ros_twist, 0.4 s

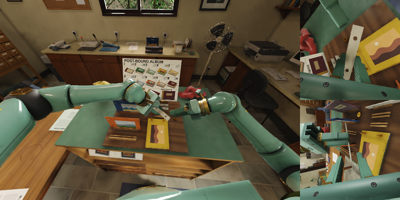R 400 -161 174, 24 80 -55, 21 -59 -78, 31. L 447 -98 146, 6 -60 -80, -48 68 -55, 21. Base. Head -7 46. Camera 124 -10 570, 69 -8 -72, -12 -99 0

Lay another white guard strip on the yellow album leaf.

right_twist: {linear: {x: 0.047, y: -0.043, z: -0.012}, angular: {x: -0.16, y: -0.50, z: 0.41}}
right_gripper: {position: 0.031}
left_twist: {linear: {x: -0.011, y: 0.008, z: -0.044}, angular: {x: 0.31, y: 0.25, z: 0.48}}
left_gripper: {position: 0.011}
cmd_vel: {linear: {x: 0.000, y: 0.000}, angular: {z: 0.000}}
head: {pan: 0.00, tilt: 0.00}
